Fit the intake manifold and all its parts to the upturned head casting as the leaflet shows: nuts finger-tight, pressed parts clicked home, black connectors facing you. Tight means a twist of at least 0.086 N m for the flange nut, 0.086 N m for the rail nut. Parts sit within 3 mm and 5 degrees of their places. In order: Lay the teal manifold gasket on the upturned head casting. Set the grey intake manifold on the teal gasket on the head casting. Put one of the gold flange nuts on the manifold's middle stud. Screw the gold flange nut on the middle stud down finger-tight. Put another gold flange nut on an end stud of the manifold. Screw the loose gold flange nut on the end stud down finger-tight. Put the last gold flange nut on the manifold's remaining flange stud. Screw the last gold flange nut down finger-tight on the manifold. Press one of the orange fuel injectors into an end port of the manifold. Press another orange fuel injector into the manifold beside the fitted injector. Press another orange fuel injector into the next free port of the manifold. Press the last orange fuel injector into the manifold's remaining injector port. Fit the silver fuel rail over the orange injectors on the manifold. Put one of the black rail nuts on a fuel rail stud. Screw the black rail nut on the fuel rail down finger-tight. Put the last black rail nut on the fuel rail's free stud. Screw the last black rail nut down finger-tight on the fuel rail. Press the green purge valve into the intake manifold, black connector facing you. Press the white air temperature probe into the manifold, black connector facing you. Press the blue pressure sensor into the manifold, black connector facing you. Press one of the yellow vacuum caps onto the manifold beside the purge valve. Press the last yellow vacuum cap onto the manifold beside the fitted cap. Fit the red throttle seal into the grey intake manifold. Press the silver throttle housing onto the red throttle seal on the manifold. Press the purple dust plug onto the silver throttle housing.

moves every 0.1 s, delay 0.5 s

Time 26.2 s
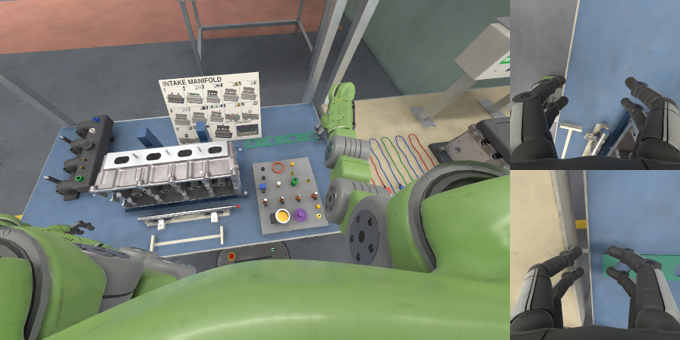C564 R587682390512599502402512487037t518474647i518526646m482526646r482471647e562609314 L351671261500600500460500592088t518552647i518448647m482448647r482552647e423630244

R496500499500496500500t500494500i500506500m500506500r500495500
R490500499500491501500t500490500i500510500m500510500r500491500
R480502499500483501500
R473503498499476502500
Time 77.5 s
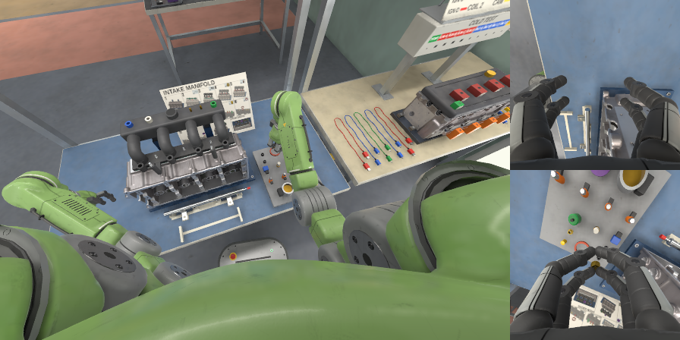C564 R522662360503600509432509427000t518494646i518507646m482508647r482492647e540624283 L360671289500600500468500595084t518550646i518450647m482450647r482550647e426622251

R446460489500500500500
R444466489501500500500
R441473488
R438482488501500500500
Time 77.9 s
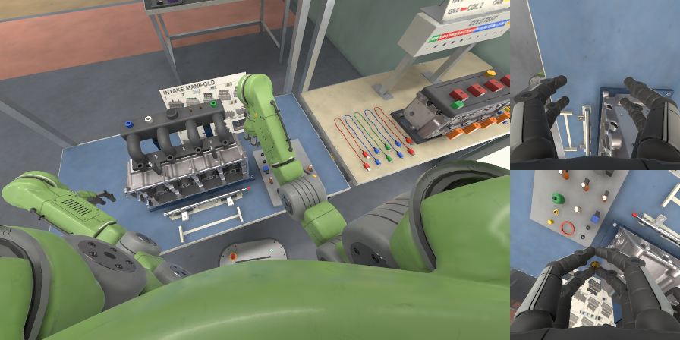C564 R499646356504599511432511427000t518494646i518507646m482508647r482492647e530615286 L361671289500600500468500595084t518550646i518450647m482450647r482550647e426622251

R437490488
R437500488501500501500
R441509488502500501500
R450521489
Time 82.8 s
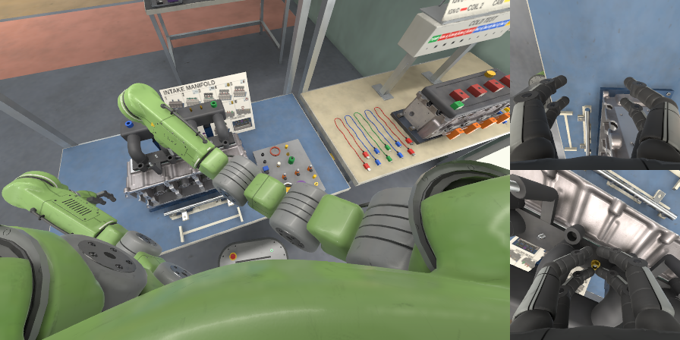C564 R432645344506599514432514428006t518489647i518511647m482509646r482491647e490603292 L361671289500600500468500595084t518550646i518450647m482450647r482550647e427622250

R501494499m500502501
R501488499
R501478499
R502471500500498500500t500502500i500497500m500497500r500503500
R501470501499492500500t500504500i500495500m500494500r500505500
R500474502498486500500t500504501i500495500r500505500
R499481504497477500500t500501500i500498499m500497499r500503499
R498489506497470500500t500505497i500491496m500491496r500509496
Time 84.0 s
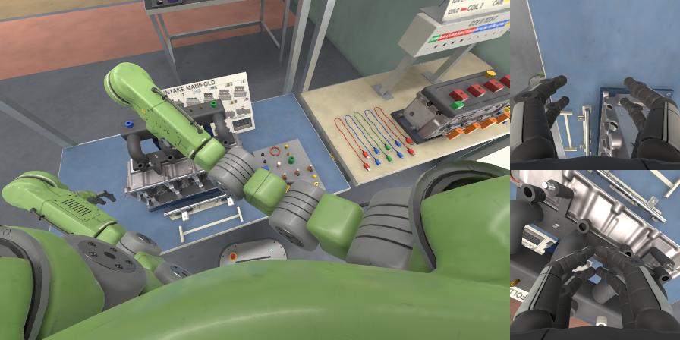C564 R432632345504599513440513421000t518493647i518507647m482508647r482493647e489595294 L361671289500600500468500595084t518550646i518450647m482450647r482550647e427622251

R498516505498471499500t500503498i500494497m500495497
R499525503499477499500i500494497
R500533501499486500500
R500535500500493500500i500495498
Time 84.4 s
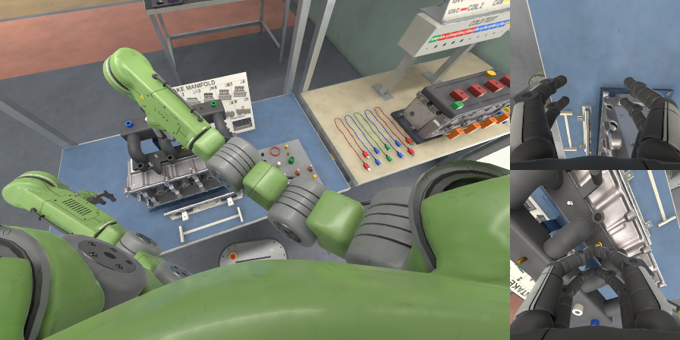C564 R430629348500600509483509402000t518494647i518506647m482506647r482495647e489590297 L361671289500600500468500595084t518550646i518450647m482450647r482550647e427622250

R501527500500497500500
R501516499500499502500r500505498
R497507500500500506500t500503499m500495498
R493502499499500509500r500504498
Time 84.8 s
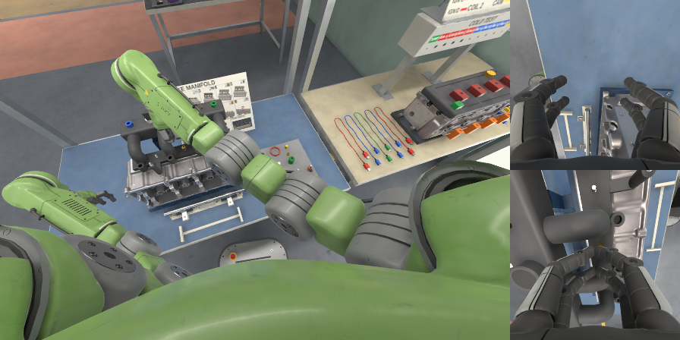C564 R429635350500600504525504403000t518494647i518506647m482507647r482494647e488589300 L361671289500600500468500595084t518550646i518450647m482450647r482550647e427622250

R496499492496500506500i500496498
R500500481493500501500t500503498
R502500474491500498500m500496498
R504501472491500496500t500505497i500501500
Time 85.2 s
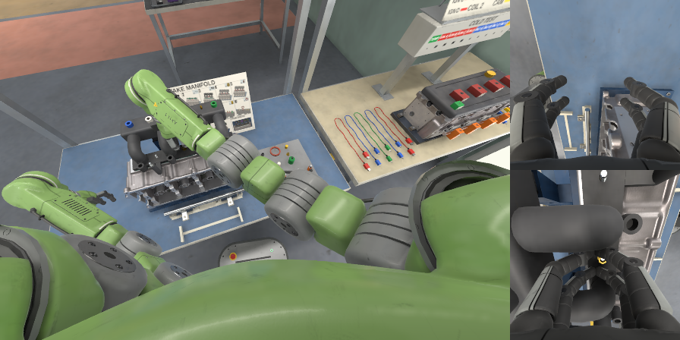C564 R428647351498600503532504405000t518494646i518506647m482507646r482495647e489595300 L361671289501600500468500595084t518550646i518450647m482450647r482550647e427622250

R510501482497500489500t500506497
R516501497504499484500t499508496i500498499m500494497r500506496
R513499513508500489500t499505498i500498499m500495497r500505497
R506500520509500497500t500504499i500499500m500496498r500504498
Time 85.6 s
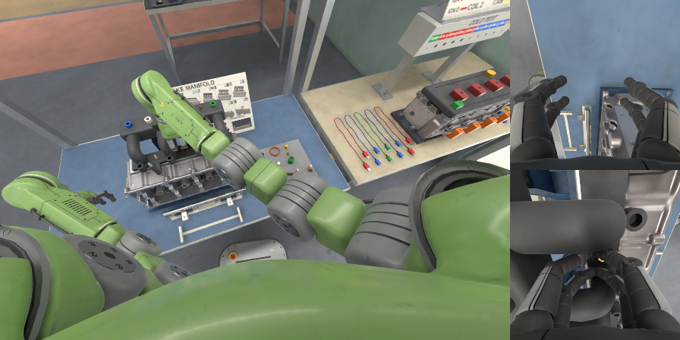C564 R426647349492600499532502405000t518491647i518502645m482506646r482494647e489596299 L360671288500600500468500595084t518550646i518450647m482450647r482550647e426622250

R501499524509500501500r500502499
R499500524508500504500m500493497
R493501511502500511500t500503498i500498499m500492497
R488502499497500515500m500488496
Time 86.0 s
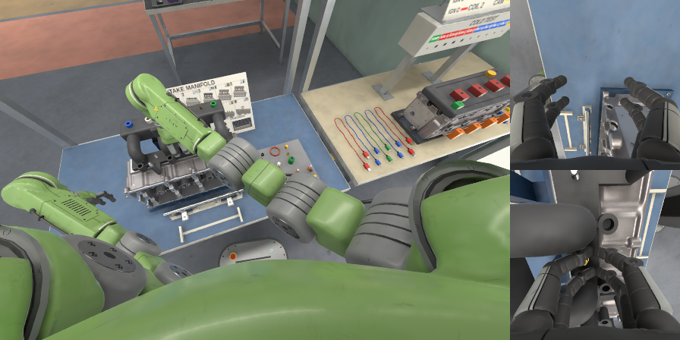C564 R431648344506600496532494405000t519491646i518504645m482507646r482494646e488593299 L361671288501600500467500595084t518550646i518450647m482450647r482550647e427622250

R490500484493500511500r500502500
R498499477491500503500
R503499473490499499500m500495498r500503499
R505501473491499496500t500505498i500503501
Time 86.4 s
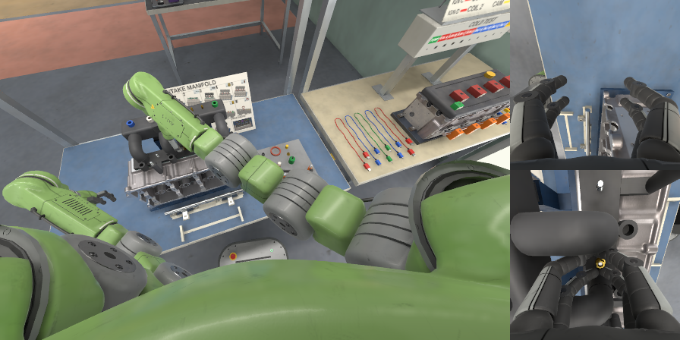C564 R430647352505600506532504405000t519492647i518505646m482514648r482498644e488592301 L361671289501600500468500595084t518550646i518450647m482450647r482550647e428622251

R511501484498500489500
R516501499504500484500t499509497i500496498m500491496r500509496
R513500513508500488500t499510496i500490496m500487494r500513494
R506499520509499497500t500510496i500489496m500486494r500513494
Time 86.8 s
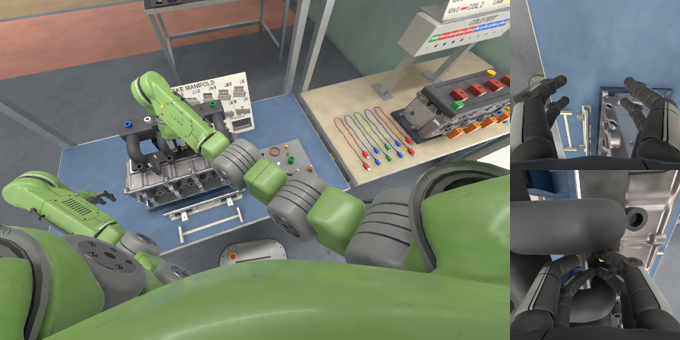C564 R427647347492600497532500405000t519489647i518500643m482507646r482494646e490596299 L360671288500600500468500595084t518550646i518450647m482450647r482550647e426622250

R501499524510499502500
R499500523508500504500t500510496i500489495r500509496
R492502511502501510500i500488495m500482492
R487502498496500515500t500504499i500497500m500491497r500500501
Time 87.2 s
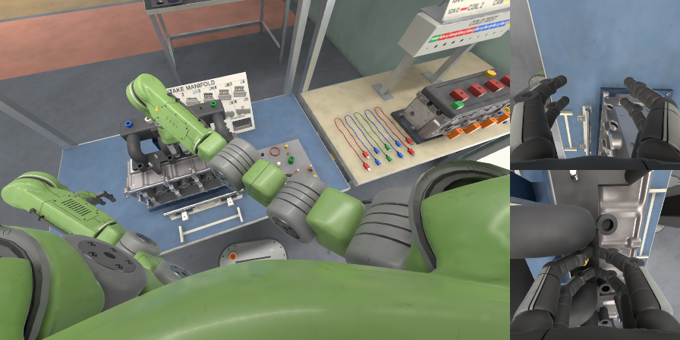C564 R431648344505600496531494405000t519492646i518504645m482507646r482494646e488593299 L361671289501600500467500595084t518550646i518450647m482450647r482550647e427622251

R490500484492500512500t500503499
R498498478491500504500i500497499m500492497r500501500
R503499473491499499500i500499499m500493497r500502499
R505501473491499496500
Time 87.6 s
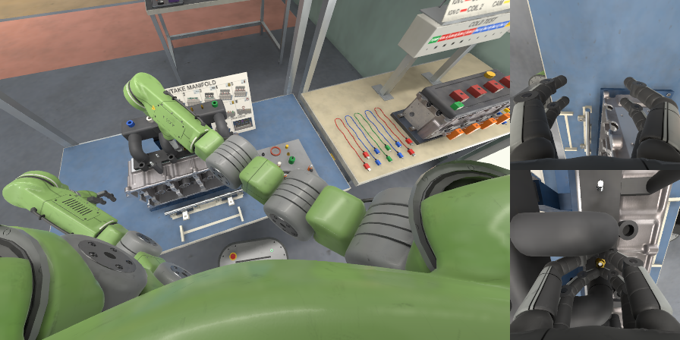C564 R431647352505600507533505406000t519493646i518504645m482510648r482500643e488592300 L361671289501600500468500595084t518550646i518450647m482450647r482550647e428622251

R511502483497499489500t500506497i500503501r500503498
R516501499504500484500t499510496i500495498m500490495r500508496
R512498514508500488500t499511495i500489495m500485493r500512494
R505499520509500497500
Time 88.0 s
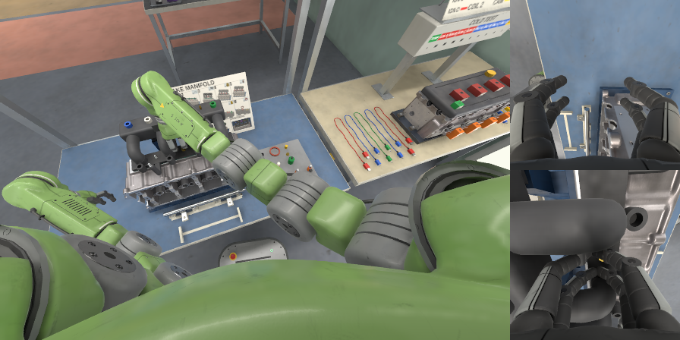C564 R426647348492600499531502405000t519490648i518501645m482508648r482496646e490596299 L361671288500600500468500595084t518550646i518450647m482450647r482550647e426622250

R501499523510500502500m500485493r500511495
R499501522508500504500t500510495i500489495r500508497
R492502511502500510500
R487501498496500516500t500504498i500497499m500493497r500499501
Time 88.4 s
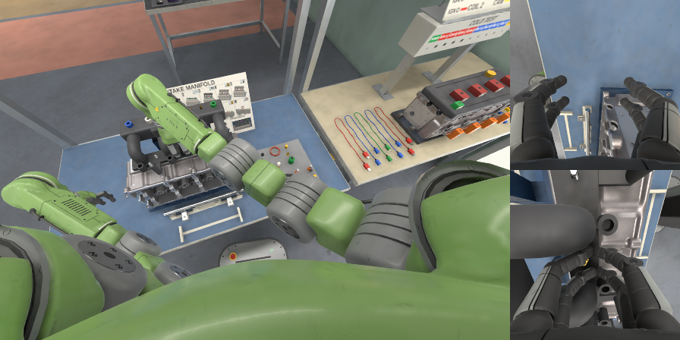C564 R431648344506600496532494405000t519492647i518504645m482507647r482495645e488593299 L361671289501600500467500595084t518550646i518450647m482450647r482550647e427622251

R490499484492499512500r500498501
R498498477491499503500i500498499m500494496
R503499474491500498500t500504498m500494497r500501499
R503501472491500498500
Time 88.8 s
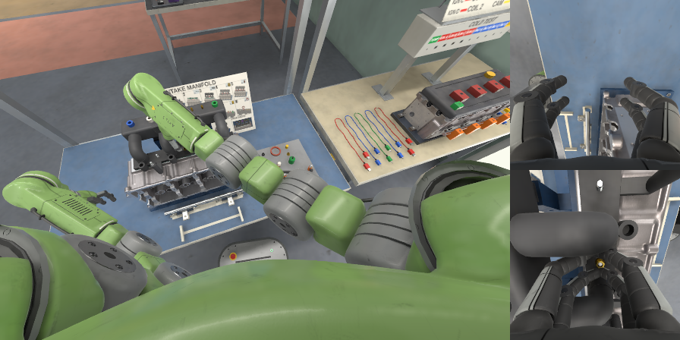C564 R431647353506600507532505405000t518493646i518504645m482509648r482501643e488592300 L361671289501600500468500595084t518550646i518450647m482450647r482550647e428622251

R501502479493499499500i500502501
R499501488t499509496i500495498m500491496r500508496
Rt499511495i500489495m500486493r500512494
Rt499510496r500512495
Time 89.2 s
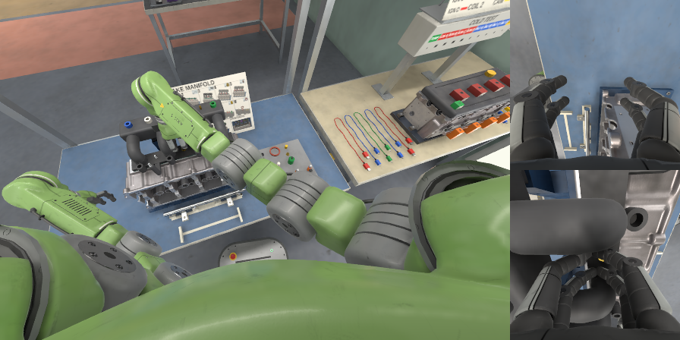C564 R427647347493600497532500405000t518490647i518500643m482507647r482495646e489596299 L361671288500600500468500595084t518550646i518450647m482450647r482550647e426622250

Rt499510496m500486494
R503500499502499495500t499510496
R512500504506499486500i500488495r500512495
R515500511508499485500t500504498i500497499m500495498r500504499
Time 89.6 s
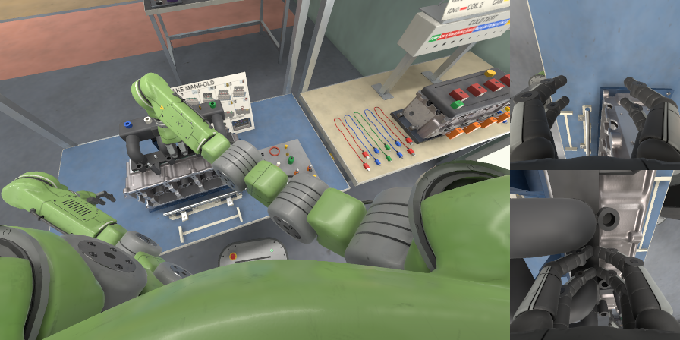C564 R428648342494599491532493406000t519492646i518504645m482507646r482495645e490597299 L360671289500600500467500595084t518550646i518450647m482450647r482550647e426622250

R509498517509499493500
R503499520509499500500t500503499i500497499r500504499
R500500524510500502500r500501499
R496500519506500507500t500503498m500491496r500497501
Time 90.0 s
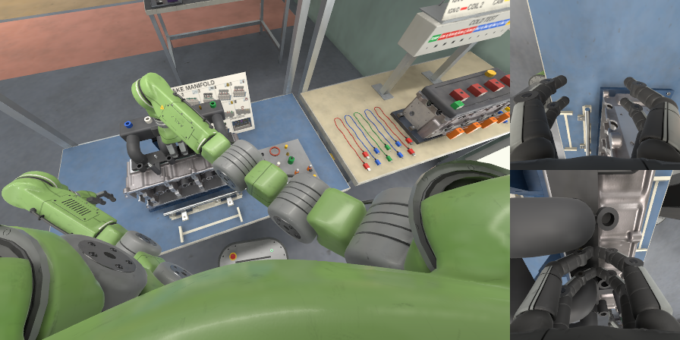C564 R428648342496600491532493405000t519493646i518504645m482507646r482496645e489596299 L360671289500600500468500595084t518550646i518450647m482450647r482550647e426622250

R488502506499500514500t500503498m500490496
R487501491494500515500
R494499480492500507500i500497499
R501498476491500501500
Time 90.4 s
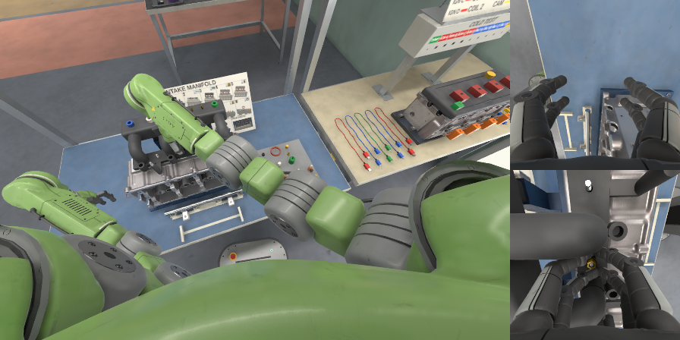C564 R432648349508600502533500405000t519493647i518505646m482511648r482501643e488593300 L361672289501600500468500595084t518550646i518450647m482450647r482550647e428622251

R504500472490500498500m500495498
R508500477494499493500t500506498i500503501
R515502492501499485500t500508497i500498499m500493497r500506498
R515500508507500485500t499510496i500491496m500488495r500511496
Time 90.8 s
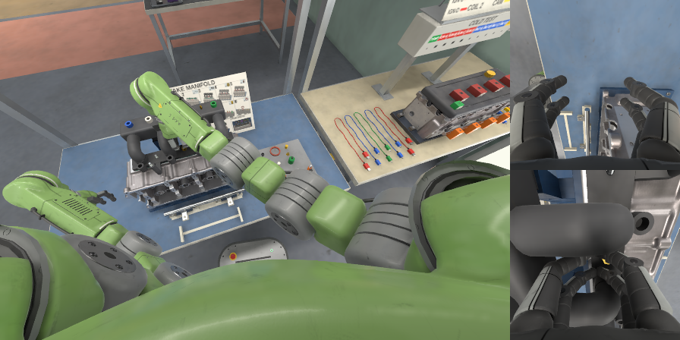C564 R426648351493600503532505405000t519492646i518505646m482508647r482495645e490596300 L361671289500600500468500595084t518550646i518450647m482450647r482550647e427622250

R509499518509500493500t500511496i500488495m500486494r500513495
R503499521509499500500
R500499525509500503500m500484493
R496500519506500507500m500481491
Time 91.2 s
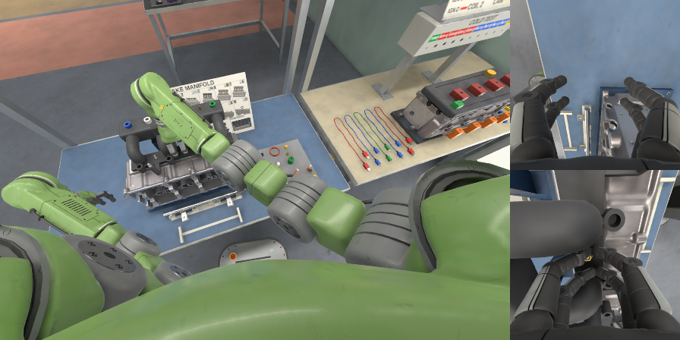C564 R428648343497600493532494405000t519491647i518504645m482507646r482495645e489596298 L360671288500600500468500595084t518550646i518450647m482450647r482550647e426622250

R489501506499500514500t500507497i500492497m500484494r500503499
R487501490493500515500t500503498i500497499m500491496r500499501
R494499480492500508500r500499500
R501498476492500501500m500492496
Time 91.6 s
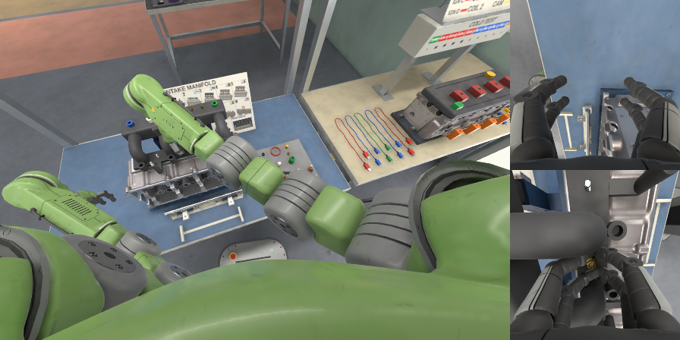C564 R432648349508600503533500405000t519493647i518504646m482511648r482501643e488593300 L361672289501600500468500595084t518550646i518450647m482450647r482550647e428622251

R503500472490499498500t500504498m500494497
R507500477493499493500i500502501
R515501492501499485500t499508497i500498499m500492497r500506498
R516500508507500485500t499510495i500491495m500487494r500511495
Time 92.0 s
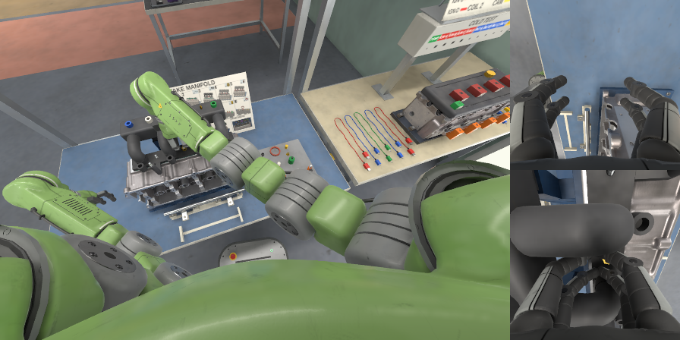C564 R426648350492600501532504405000t519492647i518504646m482509648r482497645e490597299 L361671289500600500468500595084t518550646i518450647m482450647r482550647e427622250

R509500517509500493500t499511495i500489494m500485493r500513494
R503499522509500500500
R500499525510500503500i500489495r500510496
R496500518506500507500t500510496i500488495
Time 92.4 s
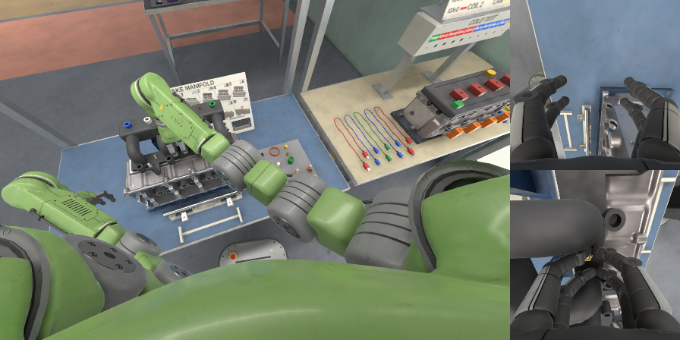C564 R428648343496600492532494406000t520491647i518503645m482507647r482495645e489596298 L360671288500600500468500595084t518550646i518450647m482450647r482550647e426622250

R489501505499500514500t500507497i500492497m500485494r500504499
R487500491493499515500t500504498i500497499m500491496r500500501
R494499481492499507500t500503499m500492497
R501498476491500500500i500497499r500500499
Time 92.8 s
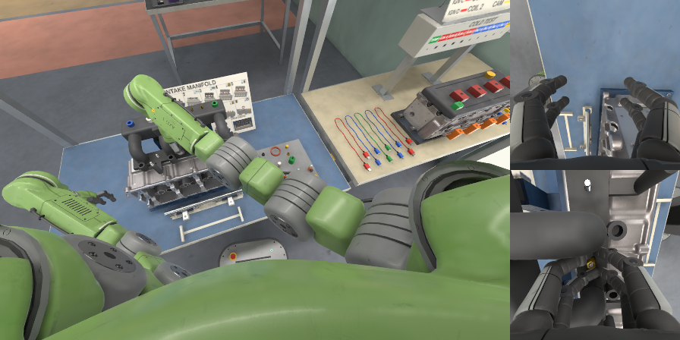C564 R432648349508600503532500405000t518493646i518504645m482510648r482500643e488593300 L361672289501600500468500595084t518550646i518450647m482450647r482550647e428622251

R504500472490500498500t500504498i500499500m500494497
R507500478494499494500i500502501r500503498
R515501492501499486500t500508497i500498499m500492497r500506498
R515499508507500485500t499510495i500491495m500487494r500511495
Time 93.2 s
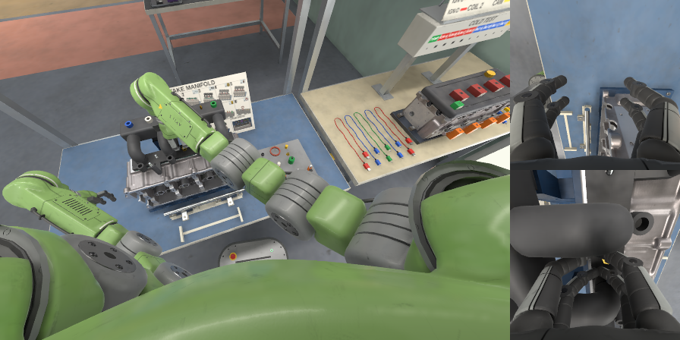C564 R426648351493600503532505405000t518493646i518504646m482510648r482498645e490596300 L361671289500600500468500595084t518550646i518450647m482450647r482550647e427622250

R509499517508500493500t500511495i500489494m500486493r500513494
R503499522509500500500m500486493r500513494
R500500525510500502500i500488495
R496499519506500507500t500510496m500482492r500507497
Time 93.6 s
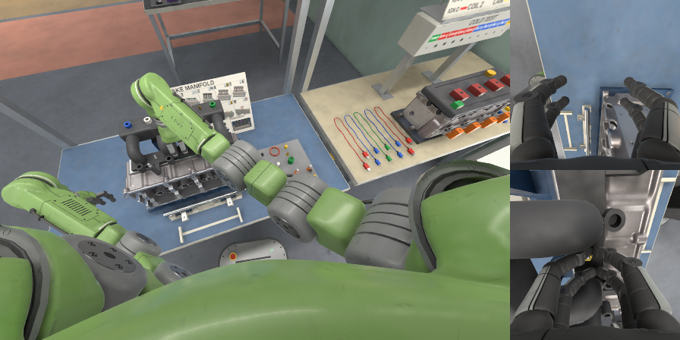C564 R428648343496600493532494405000t519491647i518503645m482507647r482495646e489597298 L360671288500600500468500595084t518550646i518450647m482450647r482550647e426622250

R489500505499500514500t500507497i500492497m500486494r500504499
R488500490493500515500t500504499i500497499m500491497r500500501
R494499480492500508500t500503498m500492497
R500499476492499500500i500497499r500501499
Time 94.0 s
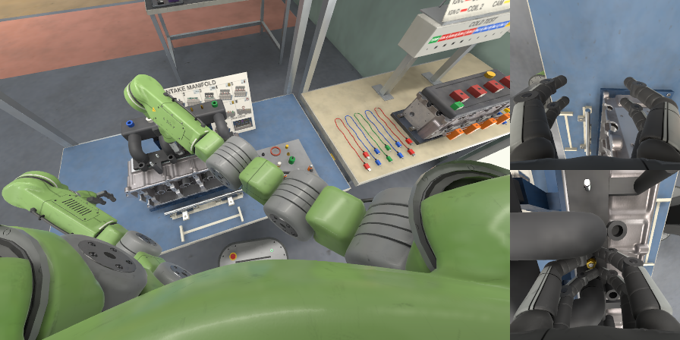C564 R432648349508600503532500405000t519493646i518504645m482510648r482501643e488593300 L361672289501600500468500595084t518550646i518450647m482450647r482550647e428622251

R503500472490499497500i500500499m500494497
R509499476493500493500t500508497i500505502r500503498
R517499486500500486500t500514495i500504502m500490495r500508496
R518502502506499485500t499514495i500498500m500490496r500513495
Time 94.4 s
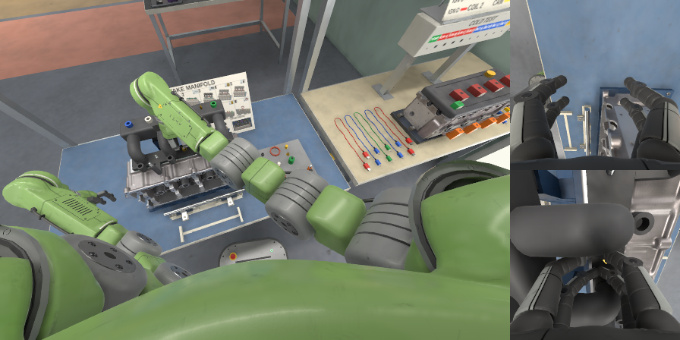C564 R426648351493600503531505405000t519493647i518504646m482509648r482498645e489596300 L361671289500600500468500595084t518550646i518450647m482450647r482550647e427622250

R509499516509500493500t499512495i500493497m500489495r500513494
R502500522509500500500t500512495i500491496m500487494r500514494
R499500527509500502500t500512495
R494499522506500507500m500480492
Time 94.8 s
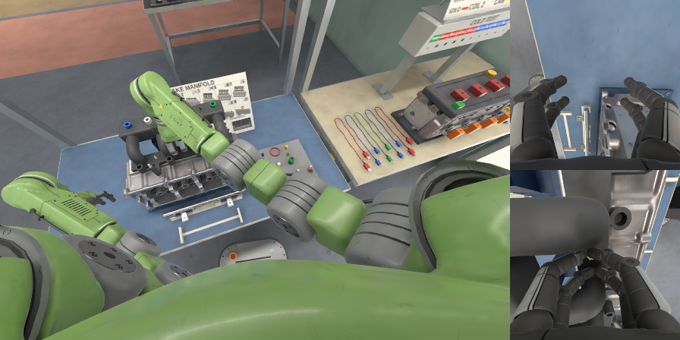C564 R428648343496600493532495405000t519487648i518498642m482506646r482492647e490596298 L361671288501600500468500595084t518550646i518450647m482450647r482550647e427622249

R488501506499500514500m500479491r500505498
R488500489494500515500t500513494i500490496r500507497
R495498480492500508500
R501498475491499501500t500513495r500508497
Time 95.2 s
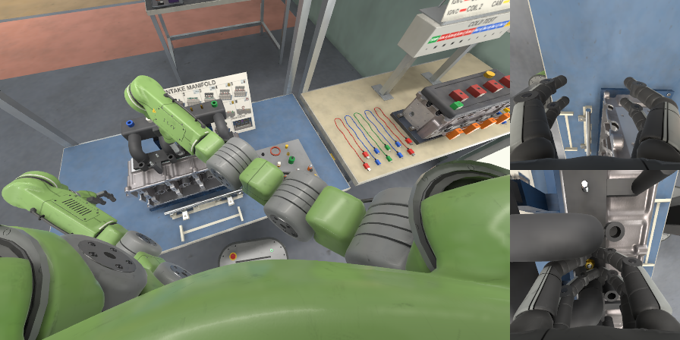C564 R432649349508600503532500405000t518491647i518502644m482512648r482503642e488594300 L361671289501600501468500595084t518550646i518450647m482450647r482550647e427622252

R503499473491499497500
R503499474491500497500t500516493
hold
R500504487
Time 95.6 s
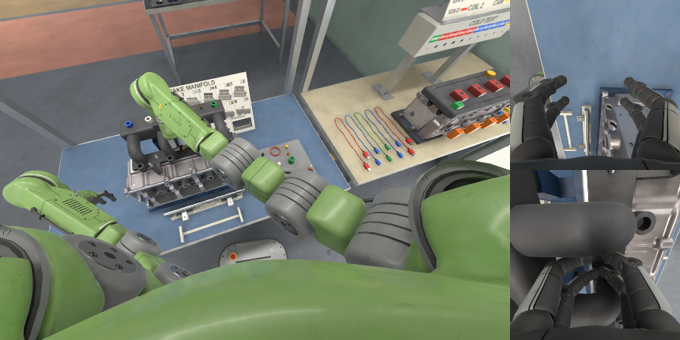C564 R426648350492600501531504405000t518492647i518502644m482510648r482500643e490598299 L361671288500600500468500595084t518550646i518450647m482450647r482550647e427622250

hold
Rm500483492
R502500500501499495500
R512500504505498487500
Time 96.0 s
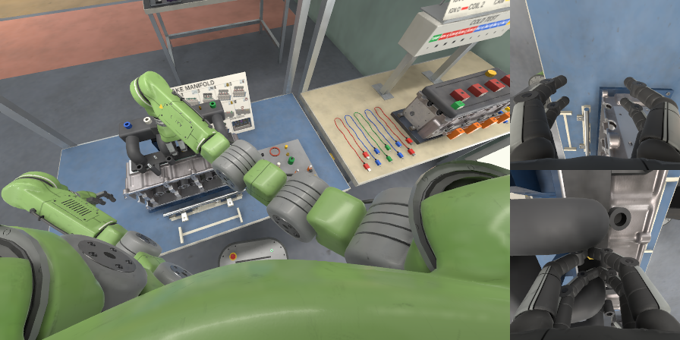C564 R428647343494600493532495405000t520488649i518498643m482508648r482500644e490597298 L361671288500600500468500595084t518550646i518450647m482450647r482550647e426622249

R515500511508498485500
R509499517510499493500t500510496i500495498m500487494r500506498
R502499520510499500500t500506497i500499500m500492496r500501499
R500500523510500502500i500499500m500492496r500499500
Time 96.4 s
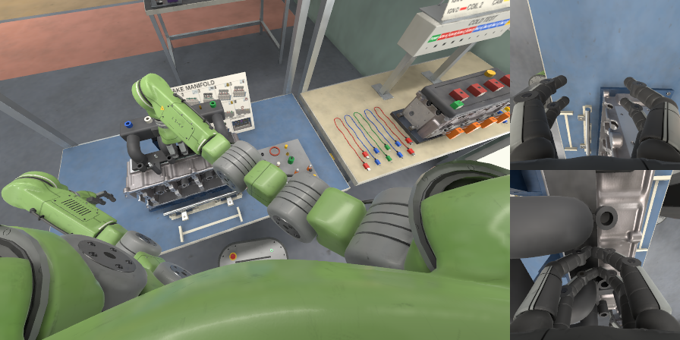C564 R428648342495599490531492405000t519491648i518501644m482509648r482499644e489597299 L360671289500600500468500595084t518550646i518450647m482450647r482550647e426622250

R496501518506500507500t500505498i500499500
R489501507499500514500t500505497
R488501494494500514500i500499500m500486495
R494499482492500507500
